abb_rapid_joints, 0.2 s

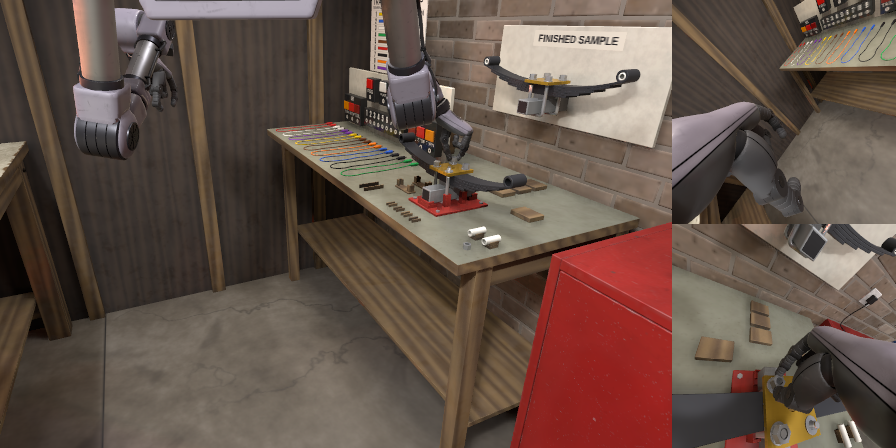R joints 19 13 68 -24 -88 94, 485 -489 991, 2 1 -100, -12 -99 -2, 3, tips 13 34 124, 21 59 125, 5 44 63, -12 43 55, -28 40 51. L joints 1 10 129 8 -92 6, 441 300 1143, 0 0 -100, -100 1 0, 38, tips 15 -10 115, 24 -82 117, 5 -43 74, -11 -40 66, -27 -38 59. Torso joints 758. Base. Camera -770 -140 1353, 91 -1 -41, -1 -100 -1
T_ROB_R: MoveAbsJ [18.7,13.3,68.4,-23.5,-88.3,93.9], vmax, fine, tool0;
T_ROB_R: g_MoveTo 3.0;
T_ROB_R: Set_thumb [13.1,33.6,123.6];
T_ROB_R: Set_index [21.5,58.9,125.0];
T_ROB_R: Set_middle [5.0,44.4,63.0];
T_ROB_R: Set_ring [-11.8,42.9,55.4];
T_ROB_R: Set_little [-27.7,40.0,50.9];
T_ROB_L: MoveAbsJ [0.7,9.9,129.2,8.0,-92.4,5.9], vmax, fine, tool0;
T_ROB_L: g_MoveTo 37.9;
T_ROB_L: Set_thumb [15.5,-10.0,114.9];
T_ROB_L: Set_index [24.0,-82.4,116.7];
T_ROB_L: Set_middle [5.0,-43.3,73.9];
T_ROB_L: Set_ring [-11.3,-40.1,65.9];
T_ROB_L: Set_little [-27.1,-37.9,59.0];
Set_torso [757.7];
Set_base [0.0,0.0,0.0];

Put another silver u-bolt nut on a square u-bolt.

T_ROB_R: MoveAbsJ [30.2,11.8,51.5,-22.6,-99.3,117.4], vmax, fine, tool0;
T_ROB_R: g_MoveTo 0.0;
T_ROB_R: Set_thumb [17.1,42.6,121.6];
T_ROB_R: Set_index [20.5,50.9,122.0];
T_ROB_R: Set_middle [5.0,43.9,63.7];
T_ROB_R: Set_ring [-11.6,42.5,55.8];
T_ROB_R: Set_little [-27.5,40.1,50.9];
T_ROB_L: MoveAbsJ [0.7,10.0,129.3,8.3,-92.5,6.0], vmax, fine, tool0;
T_ROB_L: g_MoveTo 37.6;
T_ROB_L: Set_thumb [15.5,-9.9,114.9];
T_ROB_L: Set_index [23.7,-82.4,116.7];
T_ROB_L: Set_middle [5.0,-43.1,74.0];
T_ROB_L: Set_ring [-11.4,-40.0,65.9];
T_ROB_L: Set_little [-27.4,-37.8,58.8];
Set_base [-0.1,-0.2,0.0];
